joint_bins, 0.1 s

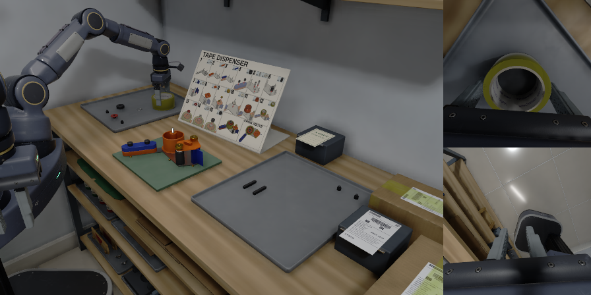R joints -67 17 -104 103 0 69 34, 336 -399 231, 0 0 -100, -94 -34 0, 30. L joints 54 45 8 55 -21 67 -55, 408 662 42, -1 0 -100, -20 -98 0, 101. Torso joints 480. Base. Camera 664 -846 607, 0 88 -47, 100 0 0

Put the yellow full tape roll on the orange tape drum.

128 128 128 128 128 128 128 69 128 126 128 128 128 130 128 208 128 128 128 128
